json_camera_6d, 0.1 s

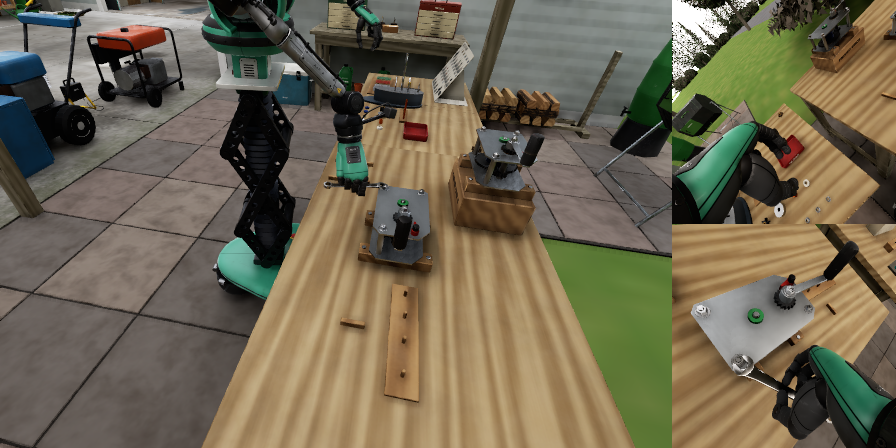R 55 -97 899, -1 48 88, 16 87 -47, 2, tips 18 34 107, 19 56 107, 6 45 63, -10 43 56, -22 42 51. L 123 -709 1343, -5 78 62, -92 -28 29, 36, tips 15 -22 124, 24 -72 125, 7 -73 125, -10 -40 66, -21 -39 60. Base. Camera 1447, 5 -78 -62
{"right": {"position": [0.055, -0.097, 0.899], "rotation": [0.988, -0.132, 0.084, 0.155, 0.870, -0.468], "gripper": 0.002, "thumb": [0.018, 0.034, 0.107], "index": [0.019, 0.056, 0.107], "middle": [0.006, 0.045, 0.063], "ring": [-0.010, 0.043, 0.056], "little": [-0.022, 0.042, 0.051]}, "left": {"position": [0.123, -0.709, 1.343], "rotation": [-0.399, 0.554, -0.731, -0.916, -0.282, 0.286], "gripper": 0.036, "thumb": [0.015, -0.022, 0.124], "index": [0.024, -0.072, 0.125], "middle": [0.007, -0.073, 0.125], "ring": [-0.010, -0.040, 0.066], "little": [-0.021, -0.039, 0.060]}, "base": [0.000, 0.000, 0.000]}

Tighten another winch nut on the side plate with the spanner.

{"right": {"position": [0.058, -0.097, 0.898], "rotation": [0.988, -0.131, 0.083, 0.155, 0.870, -0.469], "gripper": 0.000, "thumb": [0.019, 0.040, 0.104], "index": [0.019, 0.053, 0.106], "middle": [0.006, 0.045, 0.063], "ring": [-0.010, 0.043, 0.056], "little": [-0.022, 0.042, 0.051]}, "left": {"position": [0.123, -0.709, 1.343], "rotation": [-0.399, 0.553, -0.731, -0.916, -0.283, 0.286], "gripper": 0.035, "thumb": [0.015, -0.022, 0.124], "index": [0.024, -0.071, 0.125], "middle": [0.006, -0.073, 0.125], "ring": [-0.010, -0.040, 0.066], "little": [-0.021, -0.039, 0.060]}, "base": [0.000, 0.000, 0.000]}
